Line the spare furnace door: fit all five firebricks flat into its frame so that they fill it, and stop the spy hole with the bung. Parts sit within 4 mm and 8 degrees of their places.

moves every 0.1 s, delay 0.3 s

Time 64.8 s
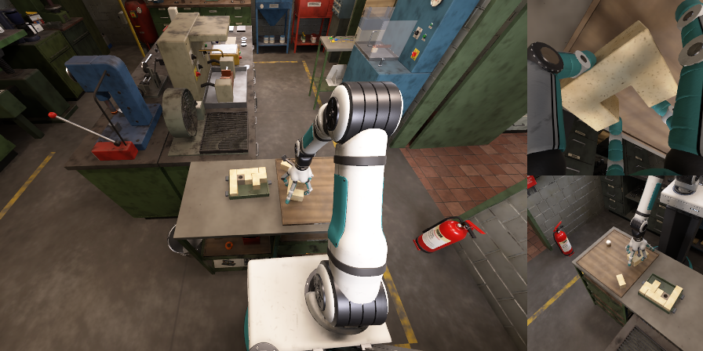C553 R543696384499600500598500480085t500455646i589471645m531544647r469544647l400468640e546551322

R484497503500482500500
R484498502500482501500m491477494r509477494
R484498502500483501500
R484498502501483501500
R484498503501482500500
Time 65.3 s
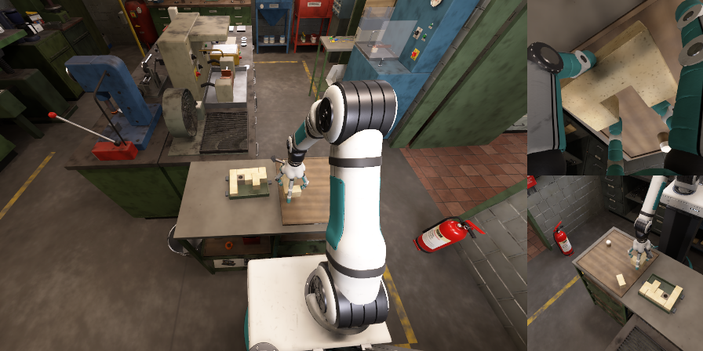C553 R535692386500600500599500516085t500455646i589471645m530544647r469544647l400468640e542551321

R484498503500482500500
R484498503500482501500m492477495
R484498503500483501500
R484498502500483500500r508476495
R484499502500482500500
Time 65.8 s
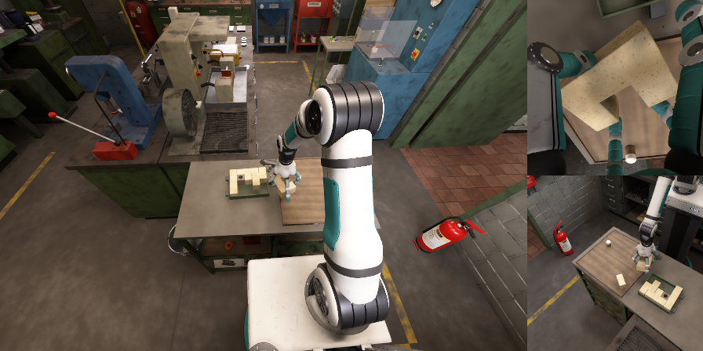C553 R526692388500600500588500548085t500455646i589471645m530543646r469543646l400468640e538552322

R485498503500482501500
R485498503500482501500
R485499503500482500500
R484498503500483500500
R484498503500483500500m493477495r507476494
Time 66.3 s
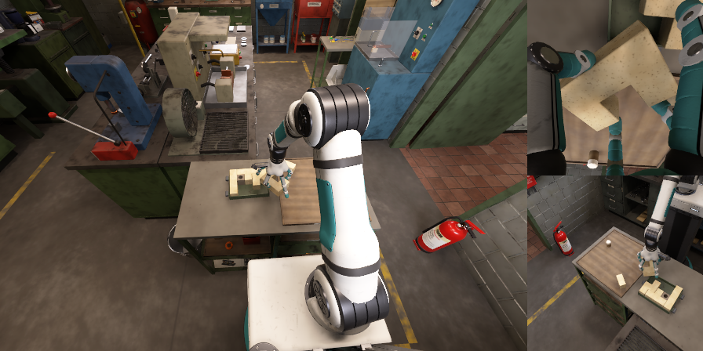C553 R518692390500600500569500572085t500455646i589471645m531543646r469543647l400468640e534554323

R485498503501482501500
R485498503500482501500
R485498502500483500500
R484498503500482500500
R483499502500482500500
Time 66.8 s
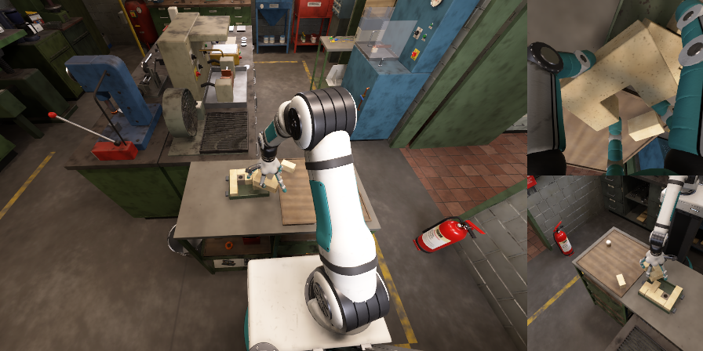C553 R509692392500600500542500591085t500455646i589471645m531543646r469543647l400468640e529556324

R484499503500483501500m495477495r506476494
R486502502500483501500
R488505503501484500500
R492509501500489500500
R496510500
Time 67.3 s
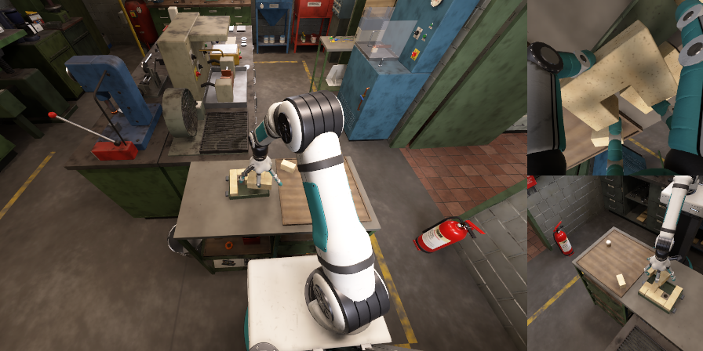C553 R500692394500600499509501600085t500455646i589471645m530543646r469543646l400468640e525559326

R500508499
R501505499
R501501499
hold
hold
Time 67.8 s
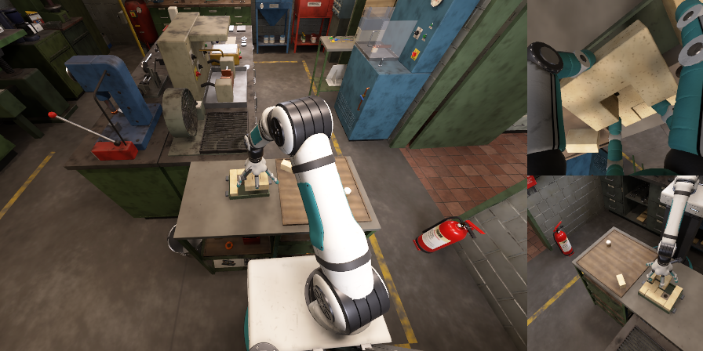C553 R495698395500600499490501599085t500455646i589471645m531543646r469543646l400468640e522563328

R502498499
R502500499
R502501499500500499500
R502502499m496477495r505476494
R501502498
R501503498
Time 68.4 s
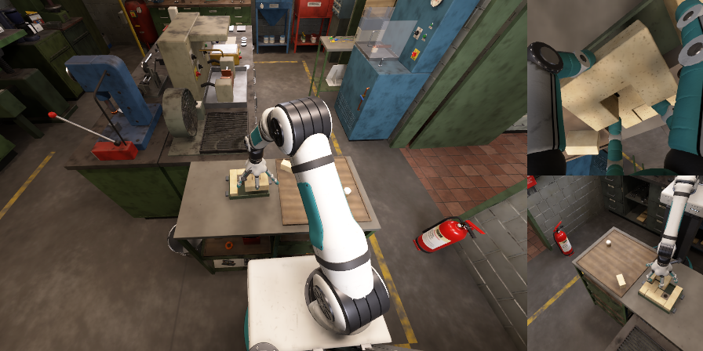C553 R495699395500600499490501599085t500455646i589471645m531543646r469543646l400468640e522563329

R501503499
R501504500
R501503500
R500503499m496478495r504476495
R500503499
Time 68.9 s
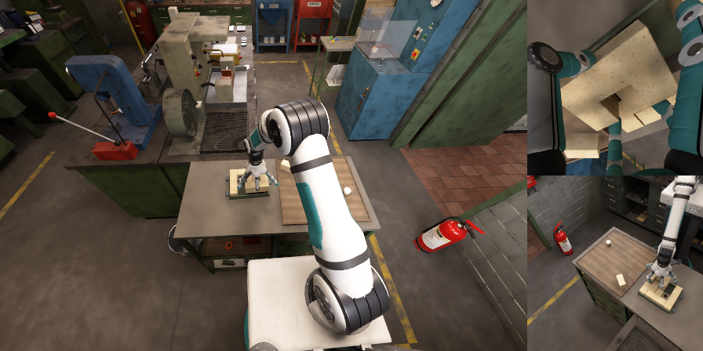C553 R495701395501600499490501599085t500454646i589471645m531542646r469543646l400468640e521565330

R501503499
R501502500
hold
R501499499
Rm497478495r503476494
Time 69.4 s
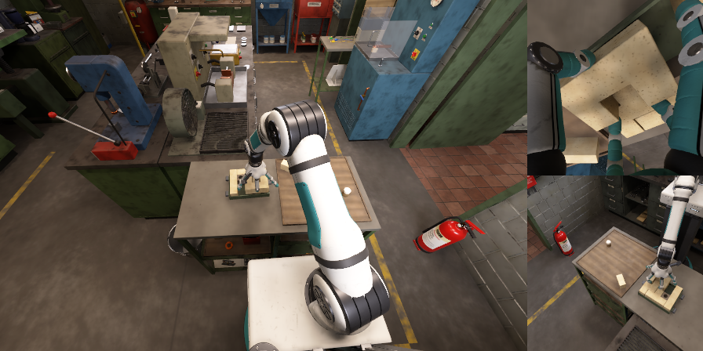C553 R495704395501600499490501599085t500454646i589471645m531542646r469542646l400468640e521566331

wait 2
R501498499500500501500
R500499500
R501501500500500501500
R501502499
R501502499m498478495r503476495
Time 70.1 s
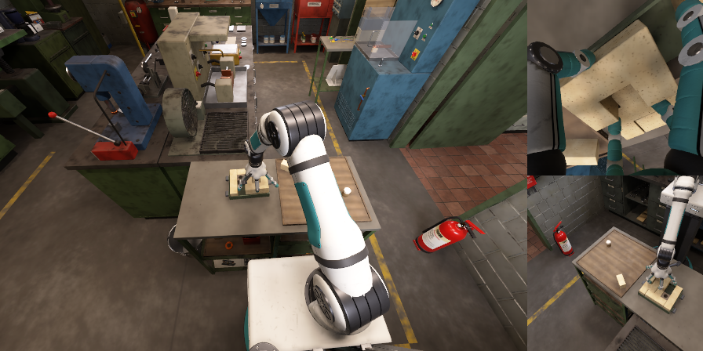C553 R495705395500600499490501599084t500454646i589471645m531542646r469542646l400468640e521567331

R501501499
R501501499
R502501499
hold
hold
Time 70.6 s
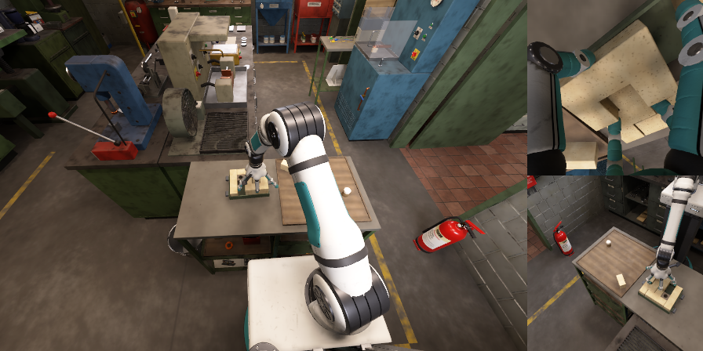C553 R495707395499600499490501599084t500454646i589471645m531542646r469542646l400468640e521568332

Rt500526492m495482497r506480496
Rt500512497m498492499r502491499
Rt500500499m501500500r500500501
Rt500499500m501500500r499500500
Rm501501500r499501500
Rt500501500
Rt500499500m501502500r498502500
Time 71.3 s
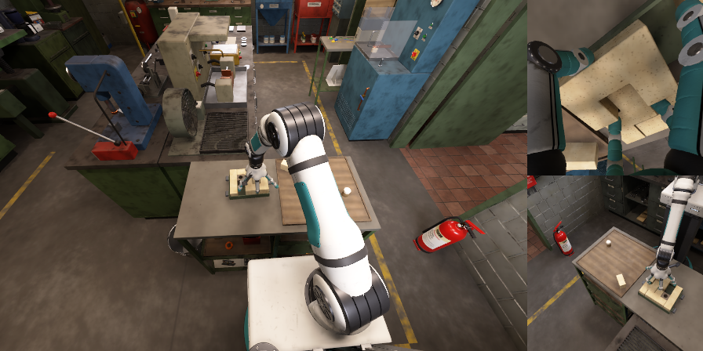C553 R495707395500600500490500599087t500451647i589471645m531543646r469542646l400468640e521568332

Rt500494500i504499498m503505500r495506500l498499498
Rt500489500i513496493m505507500r493510500l494498495
Rt500488500i516495491m505508500r492513500l493498495
Ri515495490m503505500r493511500l490497492
Ri510497492m501502500r495508500l492497493
Ri507498494m500499500
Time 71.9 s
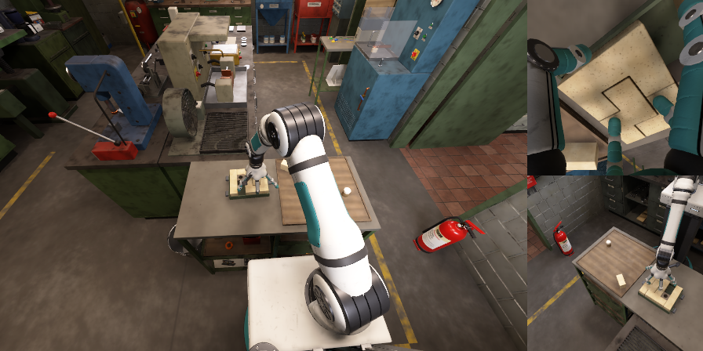C553 R495707395499600499490501599098t500446647i593470643m534547646r465547646l399467639e521568332

Ri507498493r499501500l497499497
Rr501499500
Ri504499496r501498500
Ri502499498r502497500l499500499
Rr502497500
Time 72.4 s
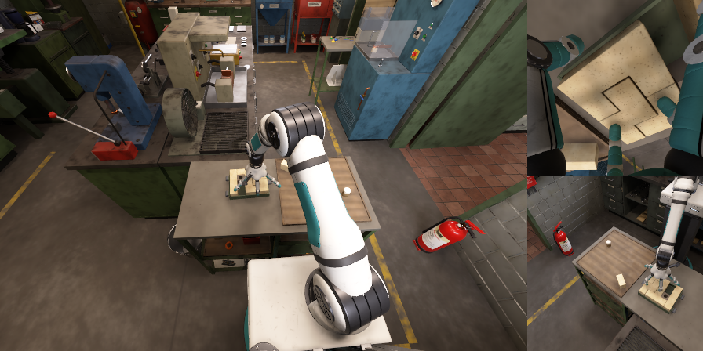C553 R495707395499600499490501599115t500438647i609465633m537551646r458558646l388464630e521568332

Rr503496500
Ri504499496
Rr502497500
R501495499r502497500
R501489499i503499497
R501480499
R502472500500501500500
R508468504500504500500
R515469510500508500500m499499500r501498500
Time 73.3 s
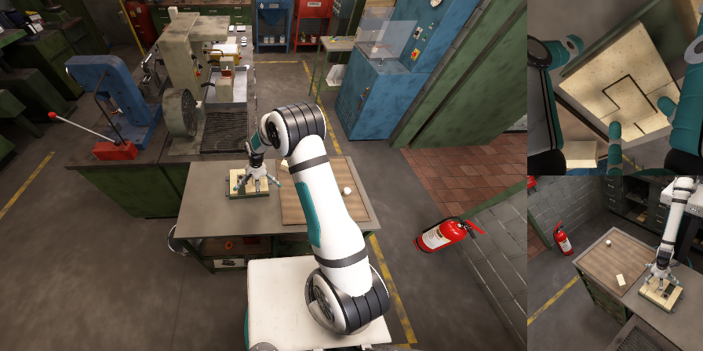C553 R495705395499600499490501599110t500438647i610465632m537550646r462552646l387464629e521567331

R523477517500511500500t500501500m498498500r502498500
R529487522500512500500t500508499i501500499m495493500r505493500l504501503
R532495525500513500500t500502500i503499497m498498500r502498500l500499500
R532499525500513500500t500503500m498497500r503496500l499499499
R533500524500512499500t500502500i503499497m498498500
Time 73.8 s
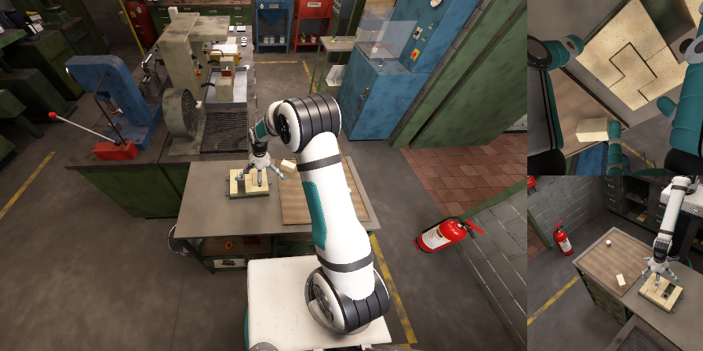C553 R500691400499600500501500600108t500438647i610464632m536550646r463550646l387464629e526560328

R533499524501512499500t500509499i501499499m495494500r505493500l503501503
R533500524501513500500t500502500i503499497m498498500r501498500l500501500
R533500524501513500500t500503500i503499497m498497500r502497500l499500500
R532501524500512500500t500503500i502499498m498497500r502498500l499500499
R531500524500512500500t500510499i499500500m495493499r505493499l504501503
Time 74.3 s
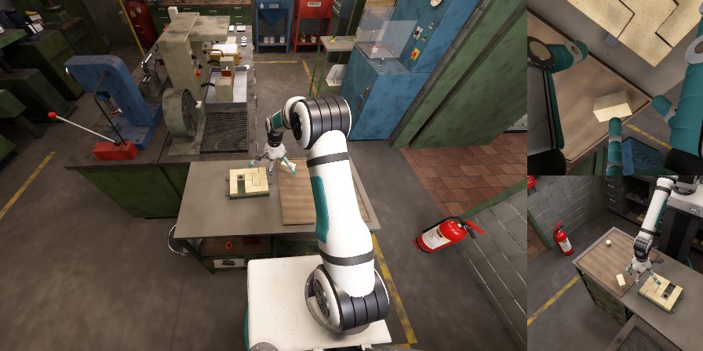C553 R516690412500600499522501598096t500444646i610465632m533545646r467545646l387463629e534565334

R529500521501510499500t500501500i502499498m499498500r501498500l501500500
R525499518501508499500t500501500m499498500r501499500
R518499512t500499501m501501501r500500501
R511499508
R505500503
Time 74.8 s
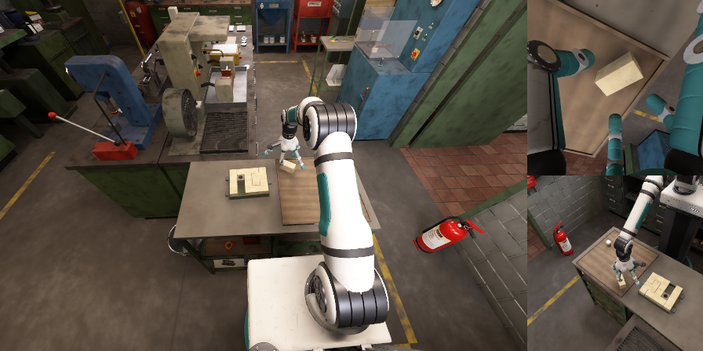C553 R532691425500600500544501590079t500453646i609464632m528539646r472539646l392465633e541573340

R502499500
hold
hold
R501502499m499499500
R501505499
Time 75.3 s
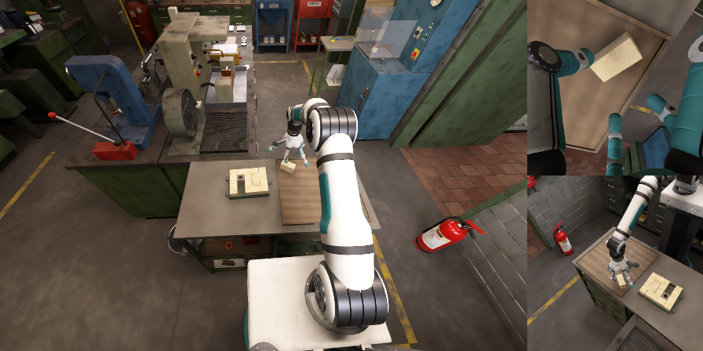C553 R539691430500600500548500588080t500452647i612463630m529539647r472539647l392465634e544577342

R501510499t500501500r501499500l496499496
R500514499t500502500m499498500l495499495
R500519498500501501500t500504499m498497499r502497499l496499496
R500521498t500501500m499498500r501499500l495498495
R501522498
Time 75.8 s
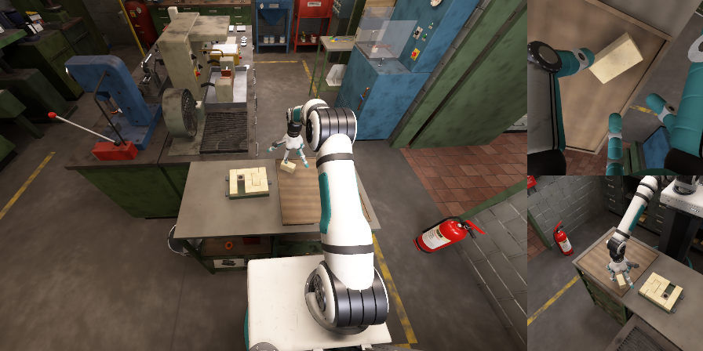C553 R539693431500600500548500588079t500453647i612463630m528539647r472539647l392465634e544578343

R500521499t500500501r500499500
R500519499t500501500l496499496
R501516499m499499500r501499500
R501511499r501499500
R501506499
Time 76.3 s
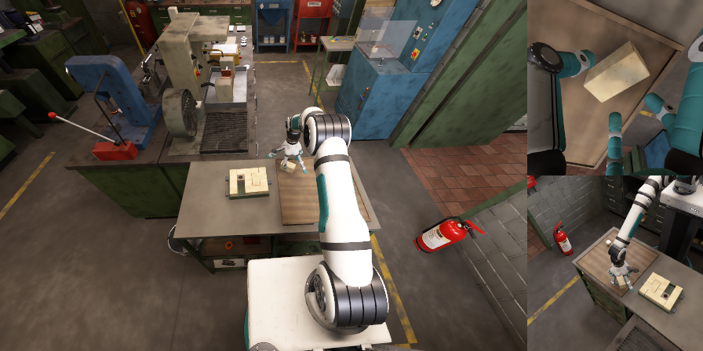C553 R539705430500600500549500587075t500455647i612463630m527537647r473537647l391464633e543584346

R501503499
hold
hold
hold
Rt500503500m497497500r502497500
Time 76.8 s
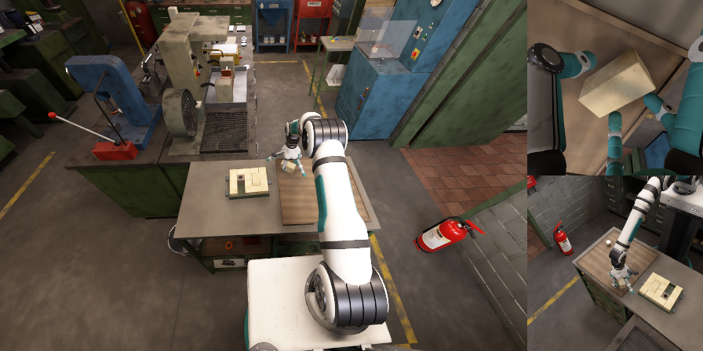C553 R539711430500600500549500587072t500456647i612463630m526536647r474536646l391465633e543588347

Rt500505500m497495500r503496500
Rt500505500m497495500
Rt500505500m497495500r503496500
Rt500505500m496495500r503496500
Rt500505500m496495500r503496500
Rt500505500m496495500r503496500
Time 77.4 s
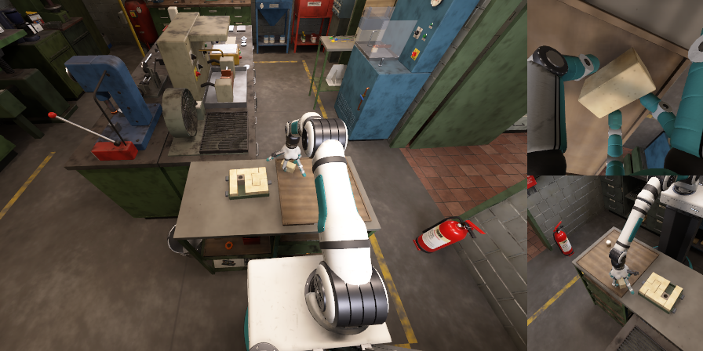C553 R539711430500600500549500587062t500461647i612463630m523531647r477532646l391465633e543588347

Rt500505500m496495500r503496500
Rt500505500m499499499r503496500
Rt500505500r503496500
Rt500505500r503496500
Rt500505500r501498500
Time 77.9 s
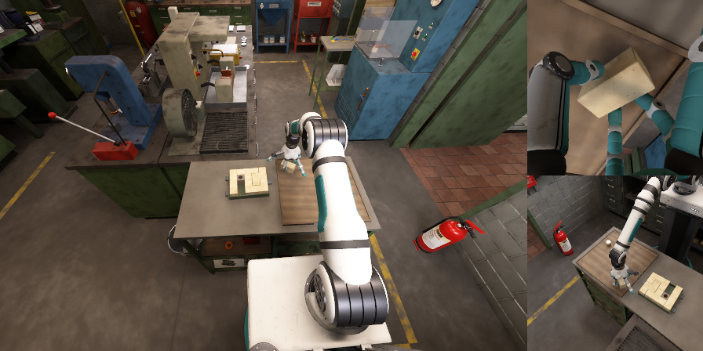C553 R539711430500600500549500587047t500469647i612463630m518525647r481526646l391465633e543588347

Rt500504498m498497499r502496498
R500499499t500513493i498501502m493490495r507489494l499499499
Rt500521487i495502504m488483491r512482489l502500501
Rt500523487i492503506m488483491r513482489l504501503
Ri493502506r512482490l505502504
Ri496501503l503501502
